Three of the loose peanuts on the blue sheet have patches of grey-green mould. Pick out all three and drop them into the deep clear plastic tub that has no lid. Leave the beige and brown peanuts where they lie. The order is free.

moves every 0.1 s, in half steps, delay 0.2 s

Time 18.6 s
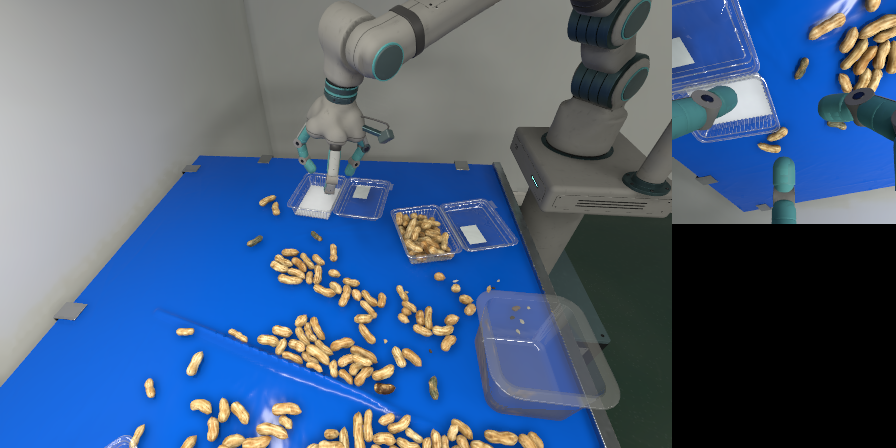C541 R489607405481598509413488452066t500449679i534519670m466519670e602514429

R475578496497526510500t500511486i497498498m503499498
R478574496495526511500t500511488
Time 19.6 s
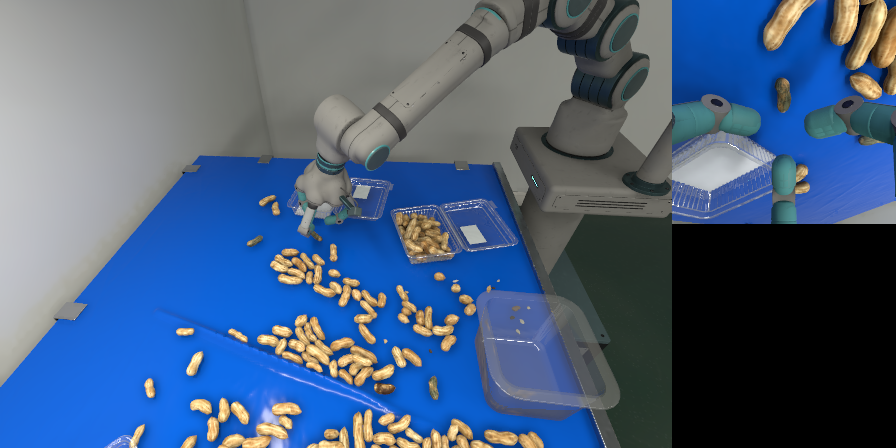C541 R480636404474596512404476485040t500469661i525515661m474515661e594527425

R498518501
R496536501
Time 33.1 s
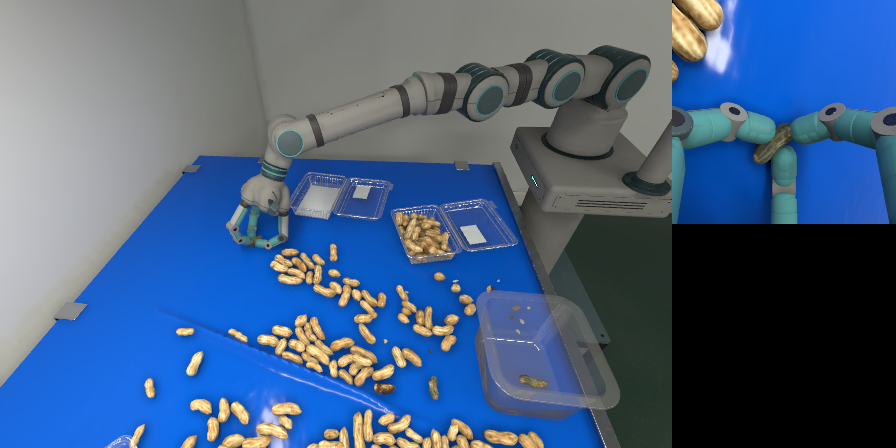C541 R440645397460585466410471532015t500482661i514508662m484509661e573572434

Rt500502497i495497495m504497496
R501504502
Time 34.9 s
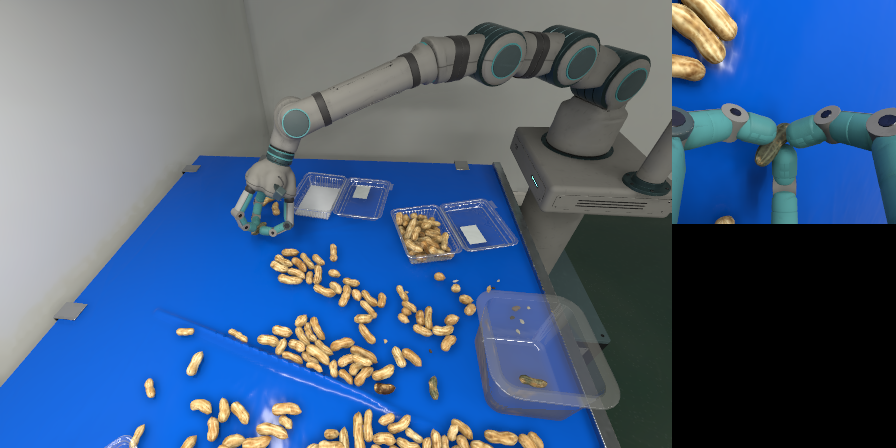C541 R445635398460585466410470532013t500482660i511506659m485509661e577554435

R521496485503496500500
R546494467504492499500e521438485
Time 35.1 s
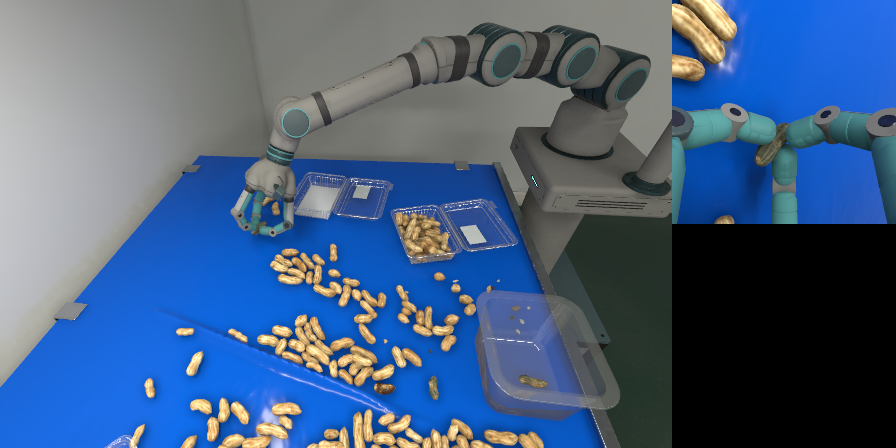C541 R445635398460585466410470532013t500482660i511506659m485509661e577554435

R566488451509488499500
R580488443510484497500
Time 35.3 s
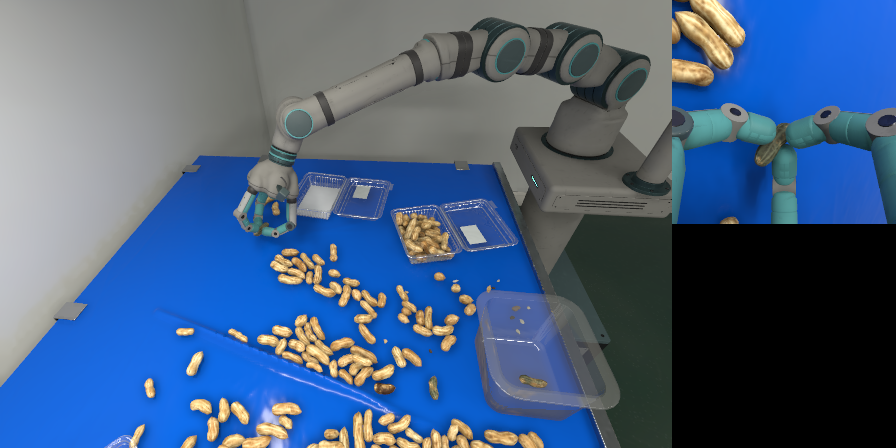C541 R449635395461585466409470529013t500482660i511506659m485509661e579547433

R585480437510484497500t500502499
R586480438509484496500m503497497
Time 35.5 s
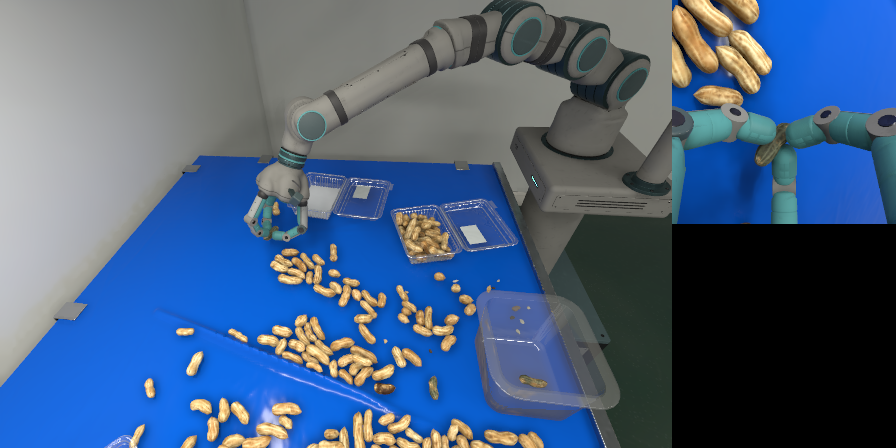C541 R458633388463587467408469523013t500482660i511506659m485509661e584539430

R586478438509484496500i499499499
R586474438509486496500t500503499i498499499m504496497
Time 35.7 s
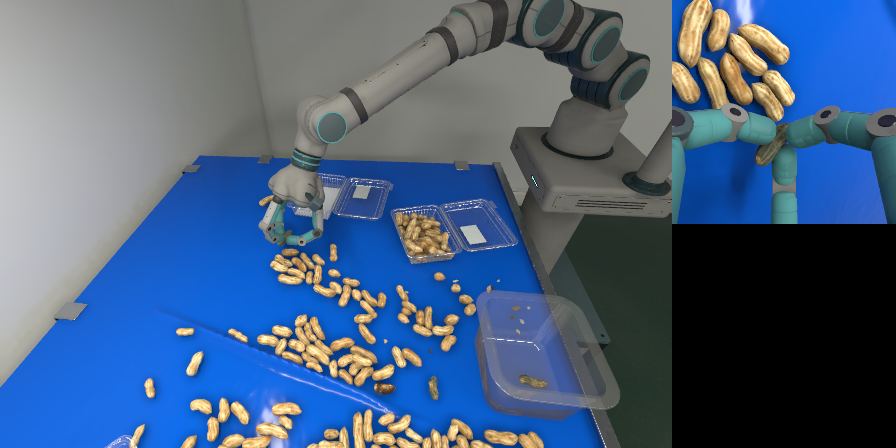C541 R467631382466588468406469516013t500482660i511506659m485509661e589531428

R586470438509486496500
R585468439508484497500
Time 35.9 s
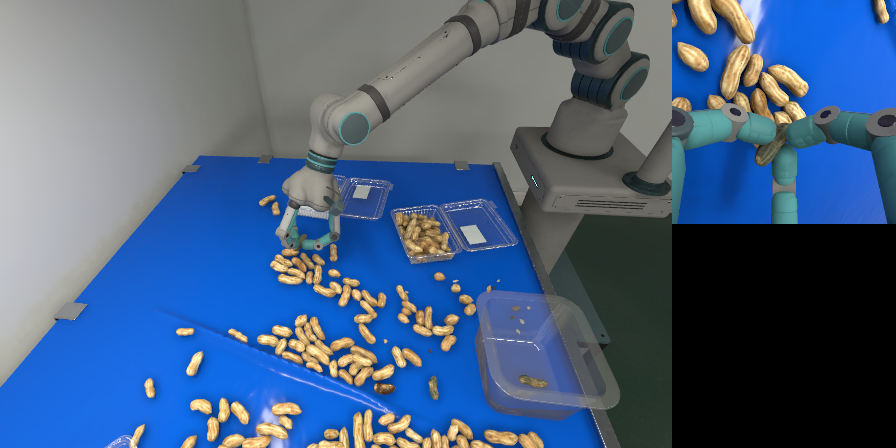C541 R477629375468590469405469510012t500482661i511506659m485509661e594525425

R586468441507484495500
R586468441507486495500i500500501
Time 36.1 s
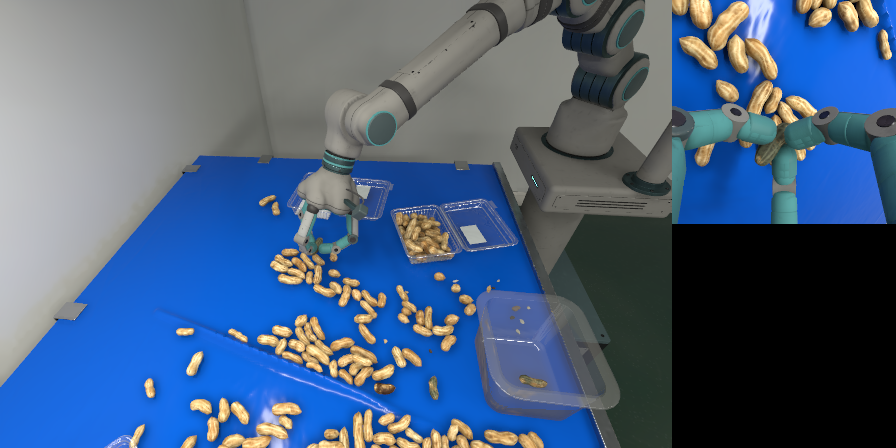C541 R486625368470591470405470503011t500482661i510506658m485509661e600520423

R586468438507486495500t500503498i500499500
R585470437508484497500t500502498i501500500m503496496
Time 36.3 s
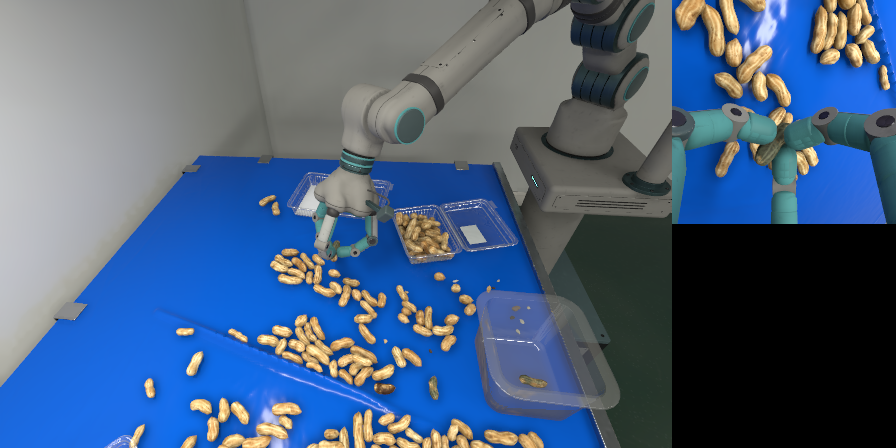C541 R496622362473592471404471498011t500482661i510506658m485509661e605515422

R585472437508484497500t500503498
R586472438507486495500
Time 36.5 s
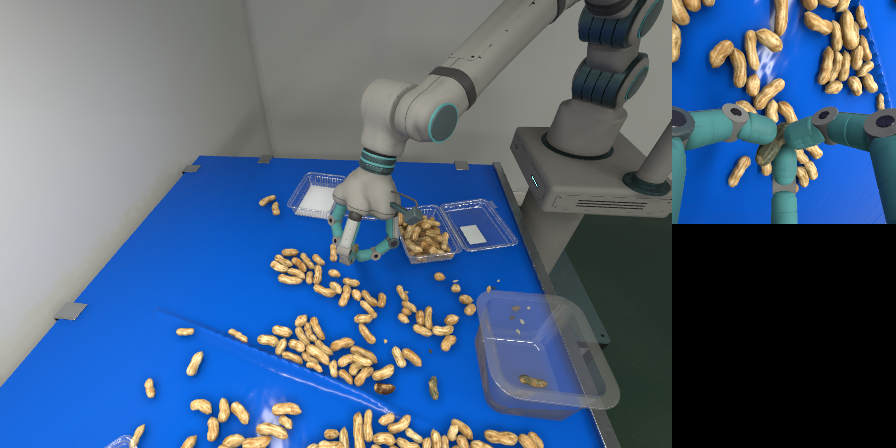C541 R505619355475593472404472491011t500482661i510505658m485509661e611512420

R586472441507486495500t500502499i501501501m502497498
R586474441507484495500
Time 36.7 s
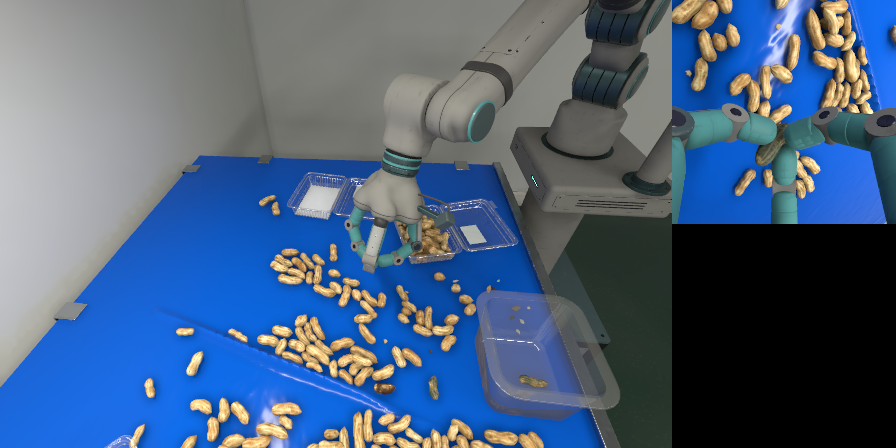C541 R515616348478594473405473485012t500483661i510506658m485509660e616509419

R585478439507484495500
R586484438507482495500
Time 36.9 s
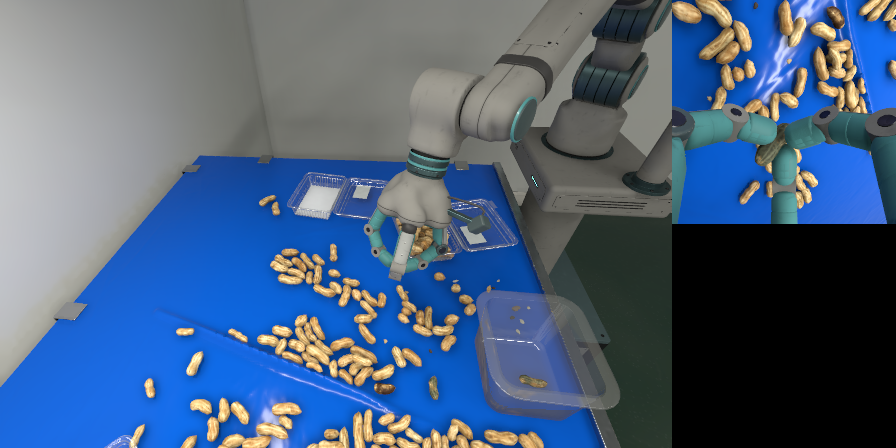C541 R525613342480595474406475479012t500483661i511506659m485509661e620507418

R586488438505482497500
R586494438505482494500
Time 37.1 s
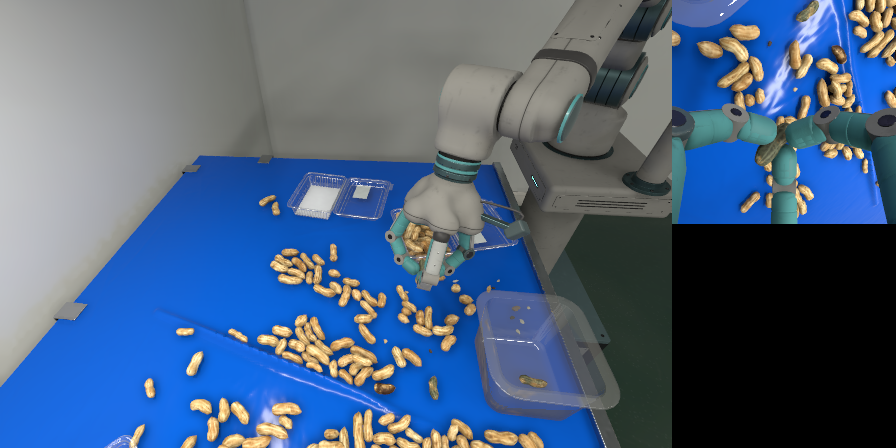C541 R534611335483595476407476472012t500482661i511506659m485509661e624506416

R586504438505482494500
R586510438504482495500
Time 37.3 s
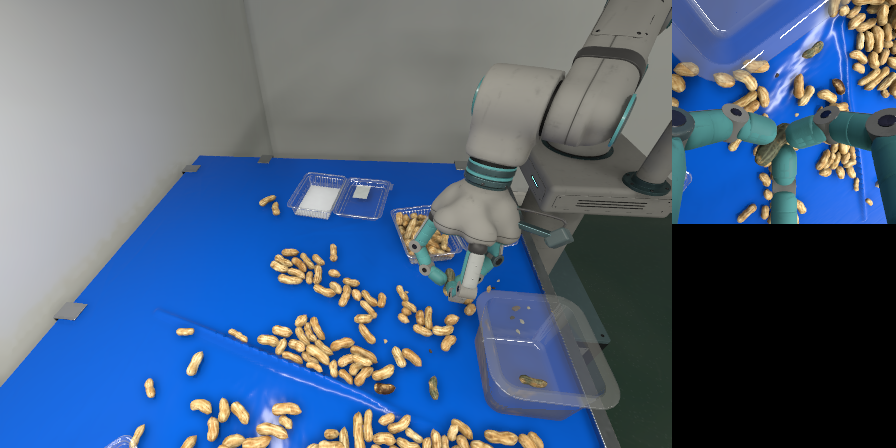C541 R544610329486596477409479466012t500482661i511506659m485509661e627506414

R586520438505482494500
R582526439505480494500
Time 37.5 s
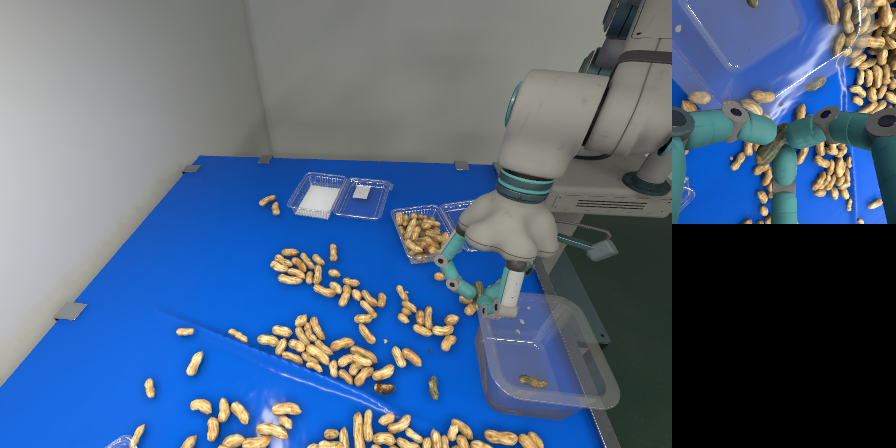C541 R554611322489597478411481459012t500482661i511506659m485509661e630506411

R564526452504484495500
R541520468500490497500
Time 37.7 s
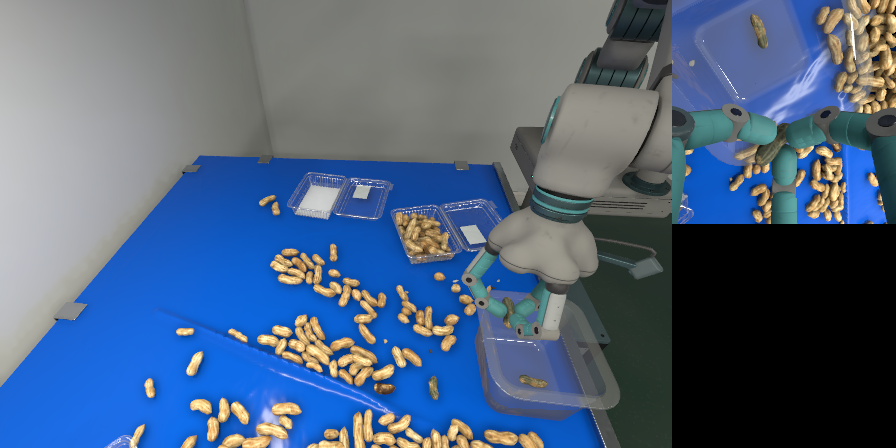C541 R563614315493598480414484452012t500482661i511506659m485509661e632508407

R520512486499494498500
R507502495
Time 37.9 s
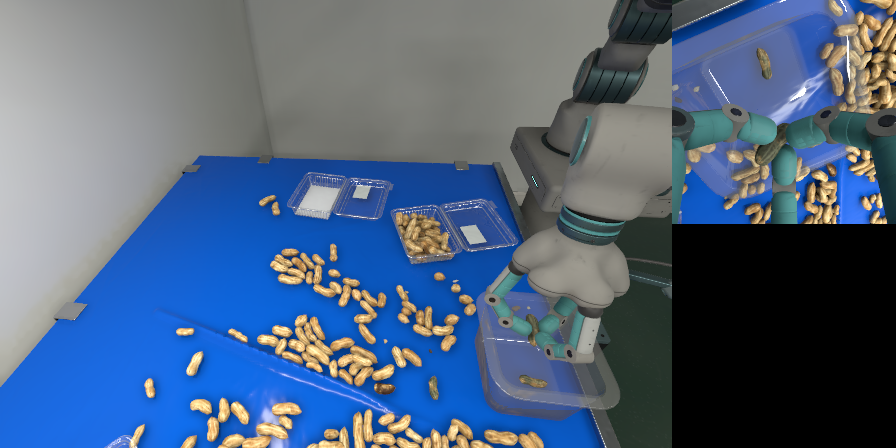C541 R568617312494598480416485449012t500482661i511506659m485509661e633510405

hold
hold
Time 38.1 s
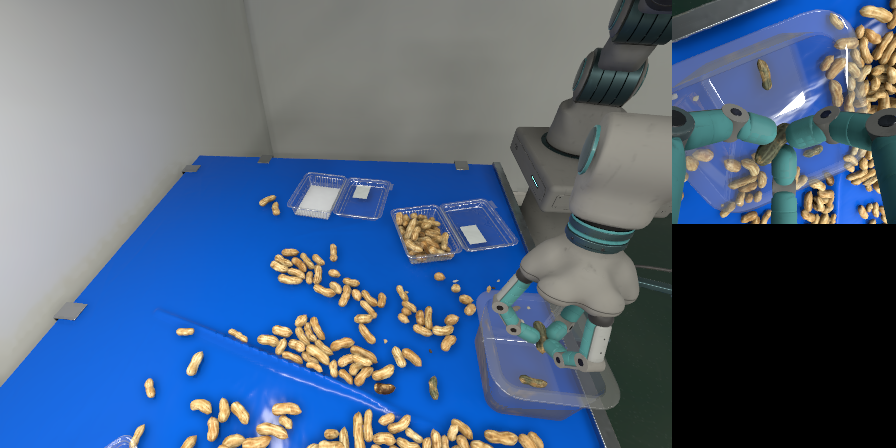C541 R569617311495598480416485448012t500482661i511506659m485509661e633510405

Rt500501499m502498498
Rm501499500
Rt500499500i501501500m499501500
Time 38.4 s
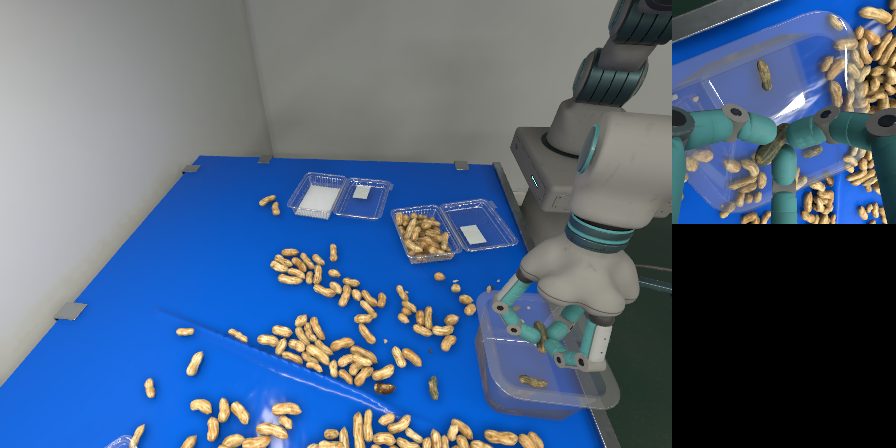C541 R569617311495598479416485448012t500482661i511506659m485509661e633510405

Rt500497500i503502500m497502500
Rt500494500i505503500m495503500
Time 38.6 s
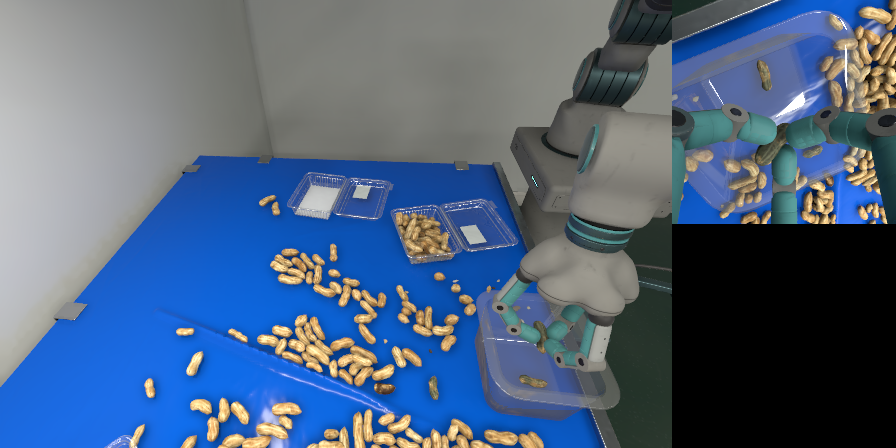C541 R569617311495598479416485448013t500482661i511506659m485509661e633510405

Rt500487500i514508501m488506500
R500500500m490505500
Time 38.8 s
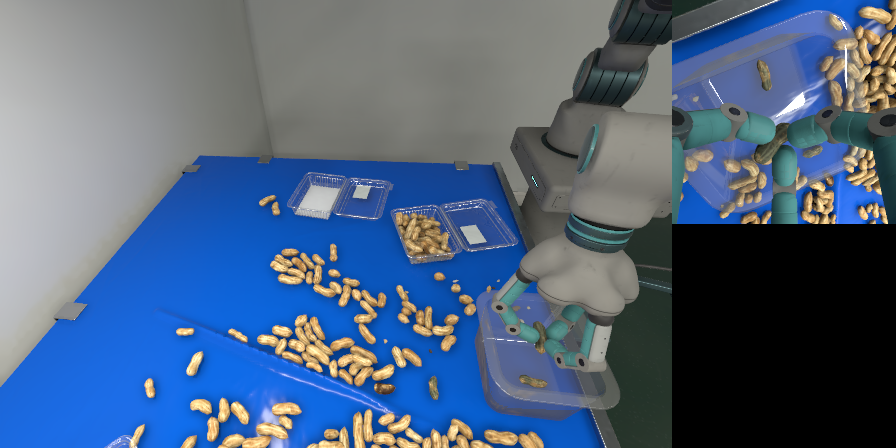C541 R569617311495598479416485448018t500480661i513508659m483510661e633510405

Ri510506502
Rt500498500i505503501
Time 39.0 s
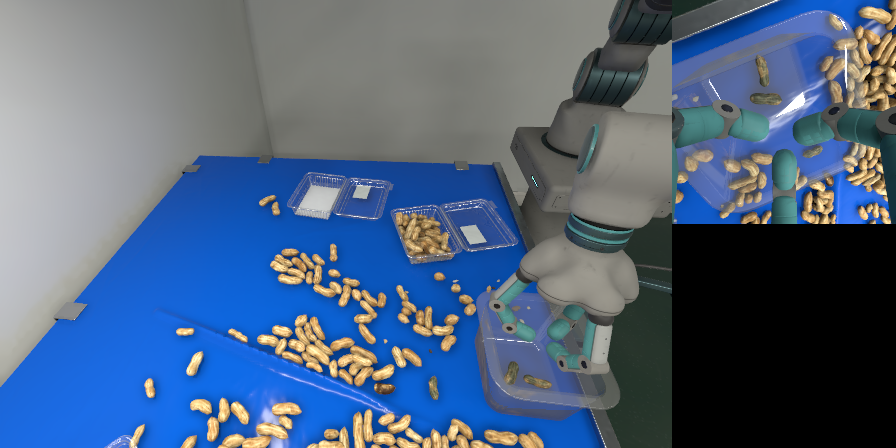C541 R569617311495598479416485448039t500470661i523514660m474515661e633510405

hold
hold
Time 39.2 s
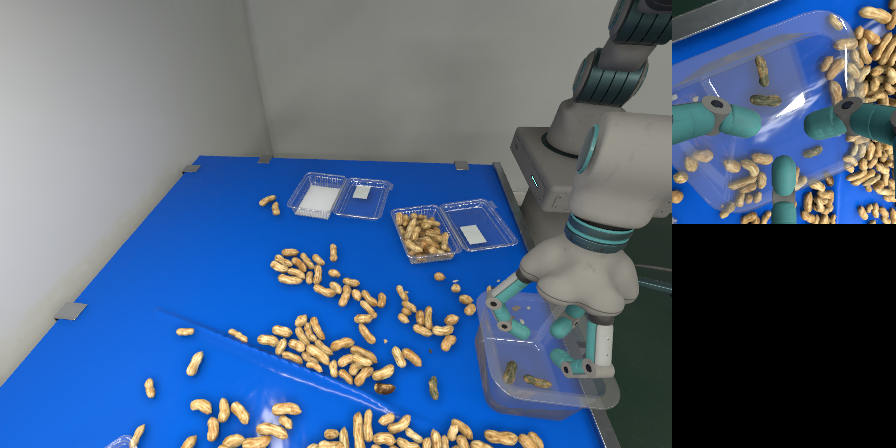C541 R569617311495598479416485448043t500469661i526515661m473515661e633510405

hold
R482484506497496500500
R461468511494492499500
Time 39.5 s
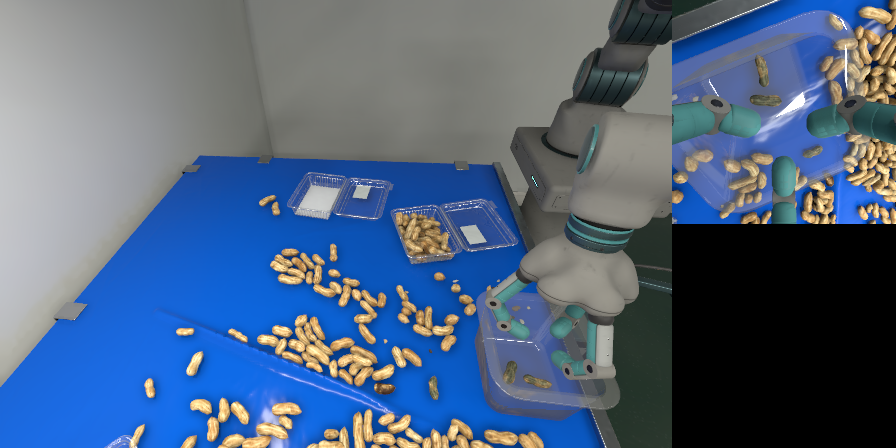C541 R569617311495598479416485448043t500469661i527515661m473516661e633510405

R441456520491488501500
R427458528488486501500
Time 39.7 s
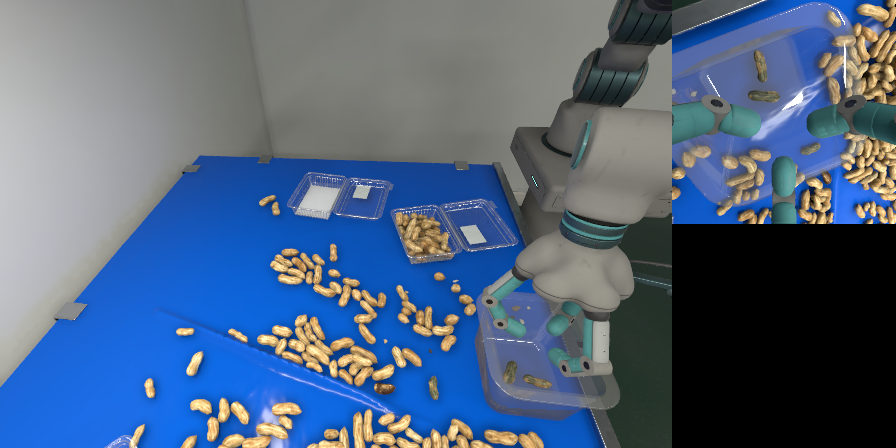C541 R564614312496597477418484446043t500469661i527516661m473516661e631509406

R416464533487484502500
R412480538487484502500
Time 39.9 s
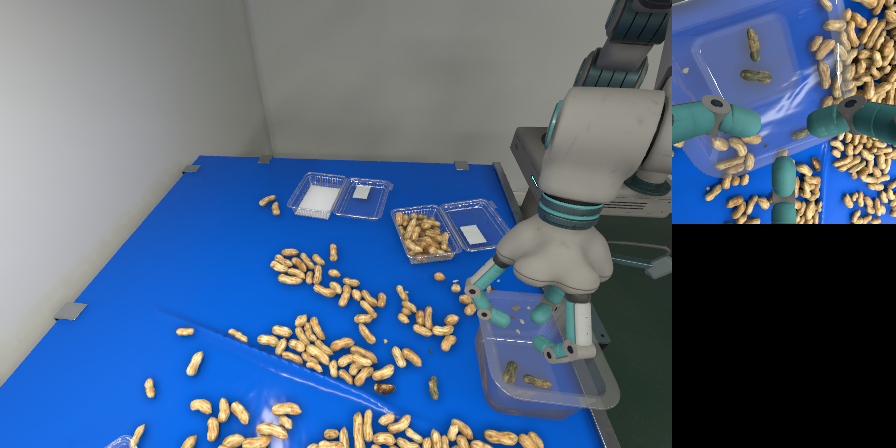C541 R557609315497596473421481442043t500469661i527516661m473515661e628509409

R414506534487484502500
R421534524487484502500
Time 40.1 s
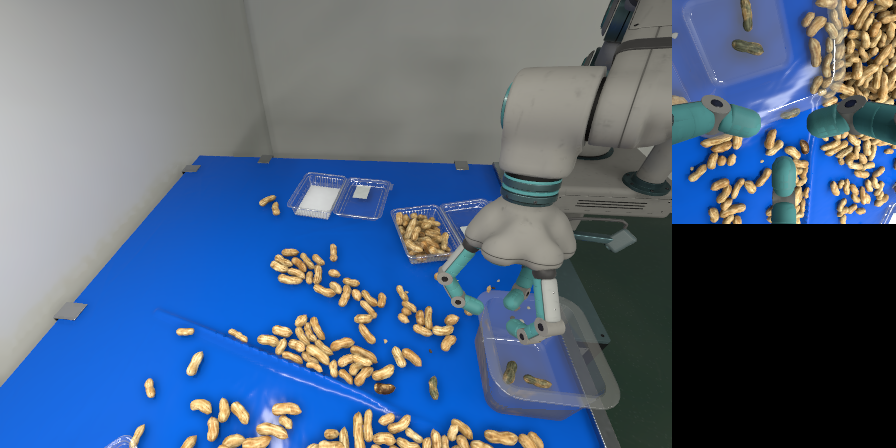C541 R547607319498595468425477438043t500469661i527516661m473516661e624509411

R436562507487488502500
R450582489490492503500
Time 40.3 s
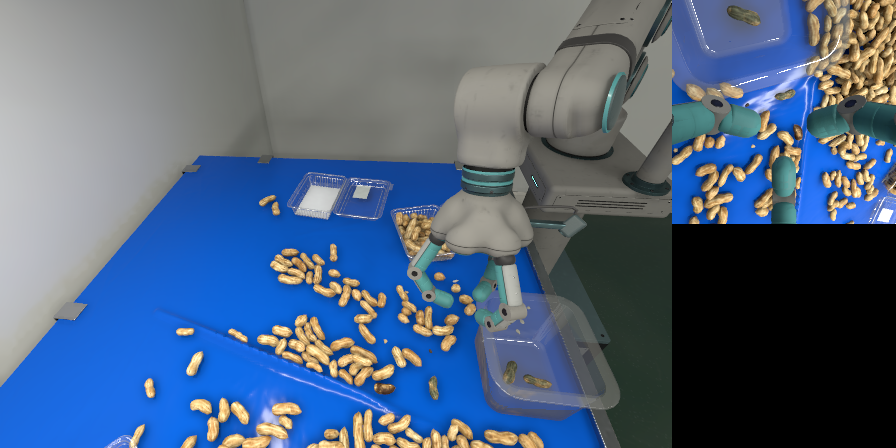C541 R538610321500593463429474435043t500469661i527516661m473515661e618513411

R471592477
R485588469
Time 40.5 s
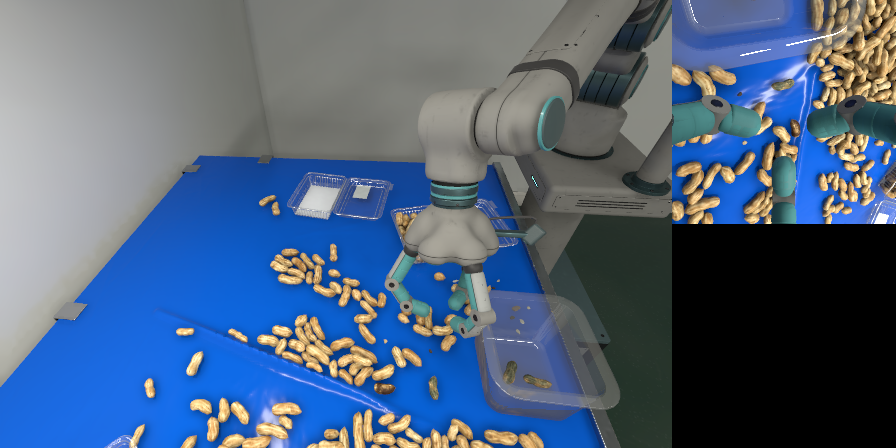C541 R533619320500591460431471433043t500469661i527516661m473515661e613519409

R495568472
R496548481
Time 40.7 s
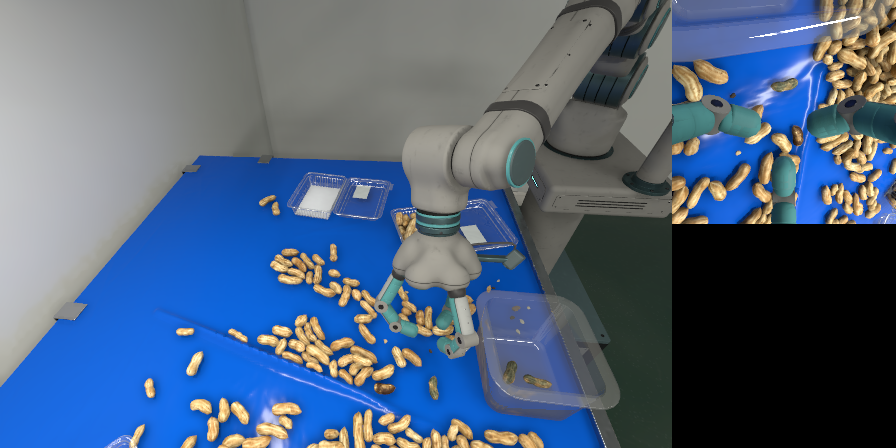C541 R531628317501591459432471433043t500469661i527516661m473515661e610525405

R499522491498500501500
hold
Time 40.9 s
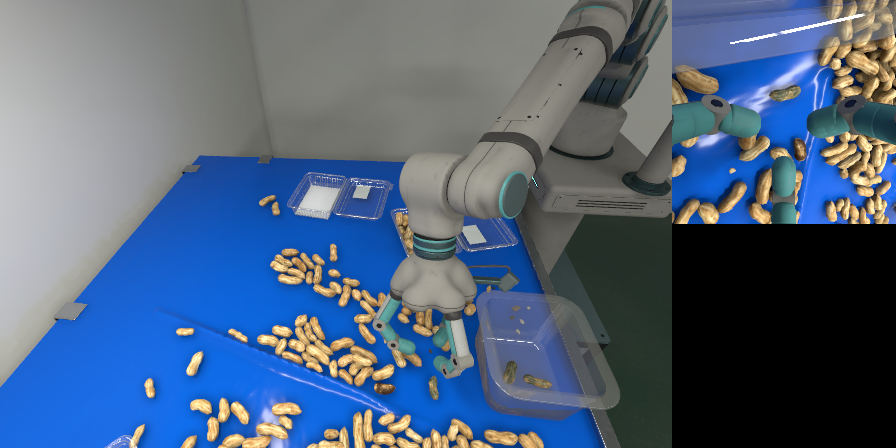C541 R530634315500591459432470433043t500469661i527516661m473515661e608529403

R500498500
hold
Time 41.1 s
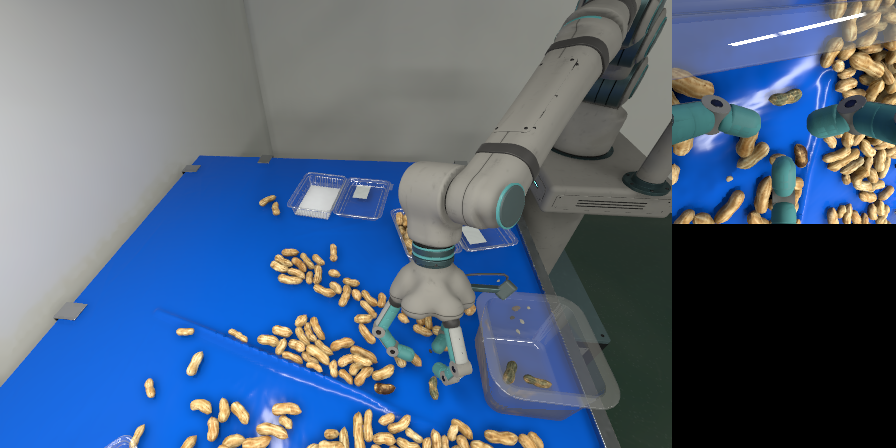C541 R530635314500591459432470433043t500469661i527516661m473515661e608529403

R502502499
R506510488
R511520477
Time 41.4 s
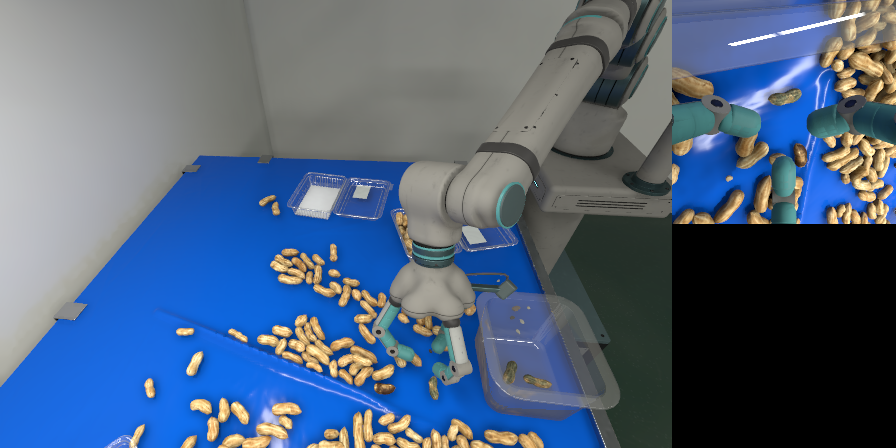C541 R530635314500591459432470433043t500469661i527516661m473515661e608529403

R513530473
R512536472
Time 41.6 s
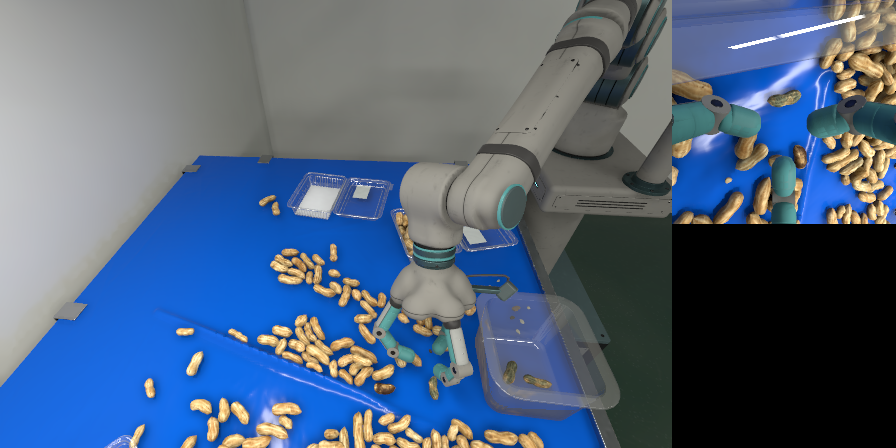C541 R531636313500591459432470433043t500469661i527516661m473515661e608531401

R508534477
R504528482
